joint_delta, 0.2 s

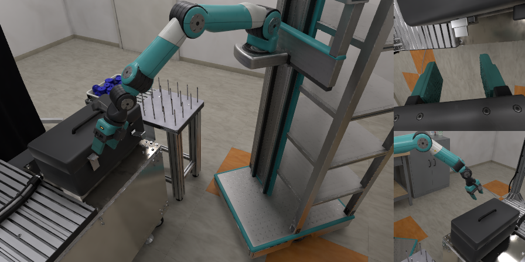R joints -19 73 62 6 17 64, 885 95 210, 49 6 -87, -64 -66 -40, 56. Torso joints 752. Camera 783 813 801, -23 -74 -63, -95 30 -1

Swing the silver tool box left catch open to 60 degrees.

R500497502500501500500 T480
